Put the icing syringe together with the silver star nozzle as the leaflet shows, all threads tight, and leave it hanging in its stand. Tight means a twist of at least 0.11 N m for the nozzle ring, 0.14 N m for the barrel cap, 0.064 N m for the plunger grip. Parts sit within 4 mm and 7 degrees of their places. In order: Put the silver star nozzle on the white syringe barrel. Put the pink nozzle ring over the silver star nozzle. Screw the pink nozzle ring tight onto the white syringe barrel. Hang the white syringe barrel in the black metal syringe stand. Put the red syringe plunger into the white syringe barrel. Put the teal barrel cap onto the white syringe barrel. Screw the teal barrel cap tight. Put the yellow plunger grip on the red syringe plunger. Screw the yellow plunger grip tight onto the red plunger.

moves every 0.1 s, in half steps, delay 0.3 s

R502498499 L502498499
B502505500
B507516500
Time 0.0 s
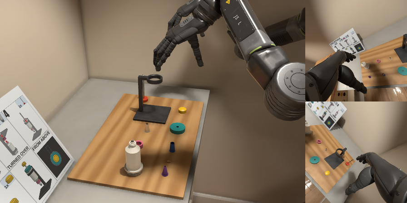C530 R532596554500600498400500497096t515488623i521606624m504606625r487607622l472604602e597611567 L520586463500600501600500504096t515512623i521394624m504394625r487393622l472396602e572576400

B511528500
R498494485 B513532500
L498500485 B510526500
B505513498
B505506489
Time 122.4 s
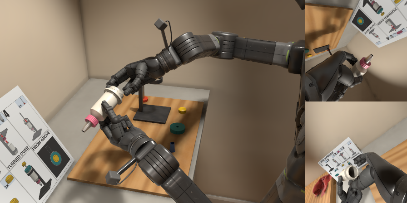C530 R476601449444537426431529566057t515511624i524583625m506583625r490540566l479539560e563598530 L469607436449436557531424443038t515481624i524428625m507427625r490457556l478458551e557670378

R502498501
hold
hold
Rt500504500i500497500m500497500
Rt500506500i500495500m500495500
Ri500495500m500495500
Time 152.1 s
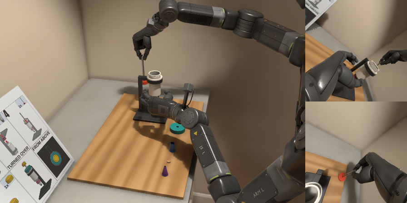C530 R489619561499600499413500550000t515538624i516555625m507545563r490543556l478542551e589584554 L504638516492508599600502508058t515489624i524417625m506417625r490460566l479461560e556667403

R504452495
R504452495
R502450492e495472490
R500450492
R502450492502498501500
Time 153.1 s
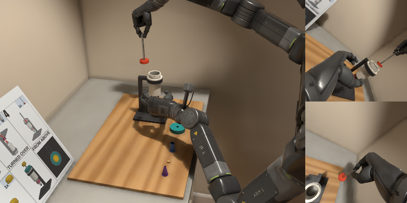C530 R490595559499600499413499549000t515538624i516555625m507545563r490543556l478542551e586573550 L504638516492508599600502508058t515489624i524417625m506417625r490460566l479461560e557666403

R514474469500494500500
R516482461500494500500
R515486457500494500500
R516488453
R518492453e513492504
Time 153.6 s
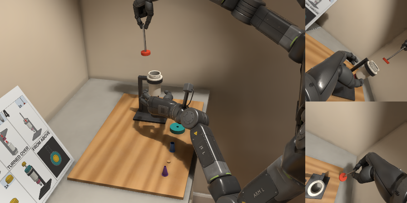C530 R492587554499600499411499545000t515538624i516555625m507545563r490543556l478542551e587570549 L504638516492508599600502508058t515489624i524417625m506417625r490460566l479461560e557666403

R520494456
R519496458500498500500
R517498457
R518502455
R517508457
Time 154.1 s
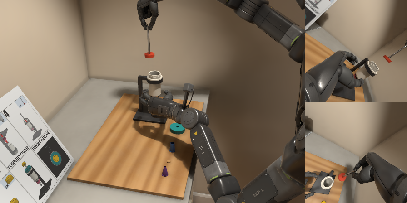C530 R496585543498600499410499543000t515538624i516555625m507545563r490543556l478542551e590568550 L504638516492508599600502508058t515489624i524417625m506417625r490460566l479461560e556667403

R516516461
R513522471
R508524480
R505522489
R502518492
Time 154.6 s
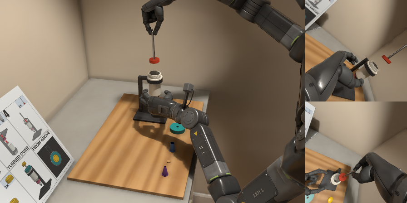C530 R501588533498600499409499542000t515538624i516555625m507545563r490543556l478542551e591570552 L504638516492508599600502508058t515489624i524417625m506417625r490460566l479461560e556667403

R502510494
R501502496
hold
hold
hold
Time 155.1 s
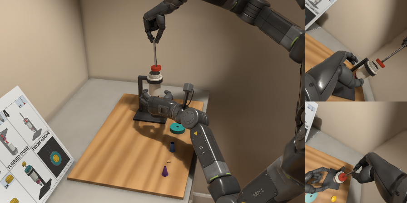C530 R501593531499600499409499542000t515538624i516555625m507545563r490543556l478542551e592572553 L504638516492508599600502508058t515489624i524417625m506417625r490460566l479461560e556667403

R502500499501500502500
R502502499501500504500
R503504497500500506500
R503504497500500506500
R502504499501500504500
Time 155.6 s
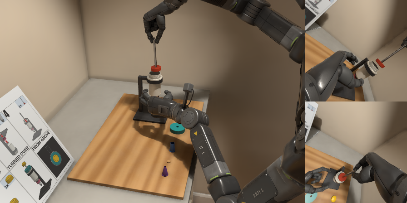C530 R501594531498600499409498542000t515538624i516555625m507545563r490543556l478542551e593573553 L504638516492508599600502508058t515489624i524417625m506417625r490460566l479461560e556667403

R502504499
R502504499
R501504496
R501504496
R501504498
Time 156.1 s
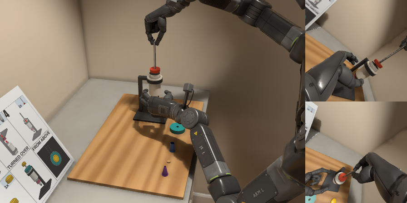C530 R502595531494600499409495542000t515538624i516555625m507545563r490543556l478542551e594574555 L504638516492508599600502508058t515489624i524417625m506417625r490460566l479461560e556667403

R502504499
R502504499
hold
R501502498
hold
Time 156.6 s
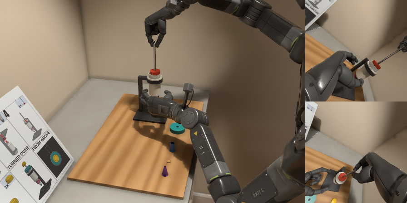C530 R502597532494600499409495542000t515538624i516555625m507545563r490543556l478542551e594575555 L504638516492508599600502508058t515489624i524417625m506417625r490460566l479461560e556667403

hold
hold
R501500496
R501504496
R501508496e502496501
R501510496
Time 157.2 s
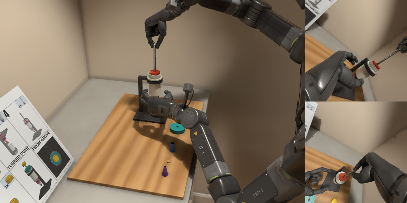C530 R502598532494600499409495542000t515538624i516555625m507545563r490543556l478542551e594576555 L504638516492508599600502508058t515489624i524417625m506417625r490460566l479461560e556667403

R501510496
R501512496
R501512496
R501512496
R501512498
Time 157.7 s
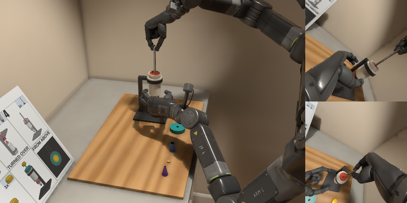C530 R502601532494600499409495542000t515538624i516555625m507545563r490543556l478542551e595576556 L504638516492508599600502508058t515489624i524417625m506417625r490460566l479461560e556667403

R501512498
R501512498
R502512499
R503512497
R503512497
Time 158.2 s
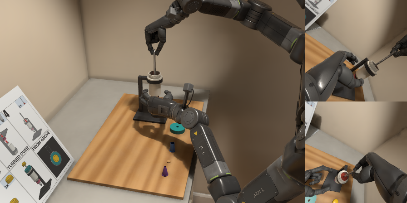C530 R501605531494600499409495542000t515538624i516555625m507545563r490543556l478542551e595578556 L504638516492508599600502508058t515489624i524417625m506417625r490460566l479461560e556667403

R501512496
R501512498
R501512496
R501512496
R501512496
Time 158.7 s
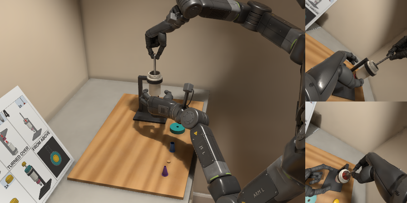C530 R502609532494600499409495542000t515538624i516555625m507545563r490543556l478542551e596580557 L504638516492508599600502508058t515489624i524417625m506417625r490460566l479461560e556667403

R501512498
R501512498
R501512498
R501510498
R501508498
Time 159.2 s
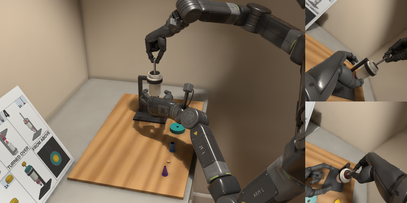C530 R502613532494600499409495542000t515538624i516555625m507545563r490543556l478542551e596582557 L504638516492508599600502508058t515489624i524417625m506417625r490460566l479461560e556667403

R503506497
R503504497
hold
hold
hold
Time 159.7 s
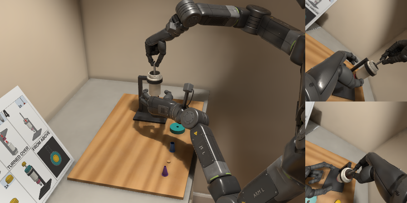C530 R502616532494600499409495542000t515538624i516555625m507545563r490543556l478542551e597583558 L504638516492508599600502508058t515489624i524417625m506417625r490460566l479461560e556667403

hold
R501500496
hold
R501502496
hold
R501502498
hold
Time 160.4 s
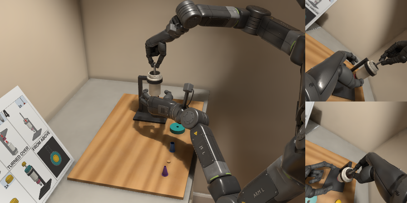C530 R502617531494600499409495542000t515538624i516555625m507545563r490543556l478542551e596583558 L504638516492508599600502508058t515489624i524417625m506417625r490460566l479461560e556667403

R501502498
hold
hold
hold
hold
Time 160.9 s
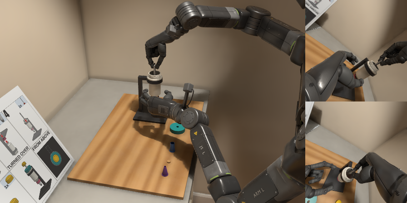C530 R501618532494600499409495542000t515538624i516555625m507545563r490543556l478542551e596584558 L504638516492508599600502508058t515489624i524417625m506417625r490460566l479461560e556667403

R503498497
R501500496
hold
hold
R501500498
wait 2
Rt502509497i501492497
R501498496t501500500i500499500
Rt500499500i500501500
